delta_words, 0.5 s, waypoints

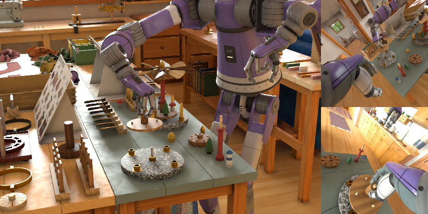R -64 515 1454, 1 100 1, 87 0 -50, 17, tips 16 30 124, 24 62 126, 5 62 125, -10 43 56. L 311 374 1360, 0 100 0, 100 0 5, 44, tips 15 -17 124, 23 -76 125, 6 -76 126, -10 -40 66. Base. Camera 701, -1 32 95, 100 2 0

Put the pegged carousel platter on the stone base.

R right 24 down 59 near 31 tipaway 0 close 15t503521493i498489496m500492497r500500500 L right 0 tipaway 0 open 1t500500500i500500500r500500499 B500500500
